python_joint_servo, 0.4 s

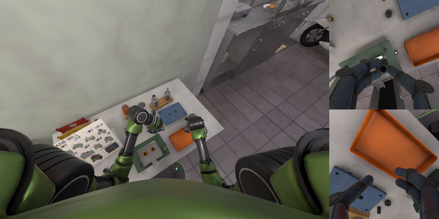R joints -11 -18 122 -15 -67 -147, 408 -169 140, 2 11 -99, -95 32 1, 39, tips 0 -29 145, 12 28 146, -12 28 147. L joints -22 -10 135 36 -105 128, 337 57 253, 1 3 -100, 1 -100 -3, 9, tips 0 14 145, 12 -14 146, -12 -11 146. Torso joints 685. Base. Head 0 60. Camera 99 0 935, 50 0 -87, 0 -100 0
right.servo_j([-0.197, -0.316, 2.125, -0.267, -1.169, -2.559])
right.gripper.move(0.039)
right.move_thumb(0.000, -0.029, 0.145)
right.move_index(0.012, 0.028, 0.146)
right.move_middle(-0.012, 0.028, 0.147)
left.servo_j([-0.377, -0.174, 2.364, 0.631, -1.835, 2.235])
left.gripper.move(0.009)
left.move_thumb(0.000, 0.014, 0.145)
left.move_index(0.012, -0.014, 0.146)
left.move_middle(-0.012, -0.011, 0.146)
torso.move(0.685)
base.move(0.000, 0.000, 0.000)
head.move(-0.001, 1.046)

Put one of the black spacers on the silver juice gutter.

left.servo_j([-0.369, -0.193, 2.342, 0.635, -1.801, 2.207])
left.gripper.move(0.000)
left.move_thumb(0.000, 0.008, 0.143)
left.move_index(0.012, -0.007, 0.143)
left.move_middle(-0.012, -0.005, 0.144)
base.move(0.000, 0.000, -0.001)
head.move(0.000, 1.046)
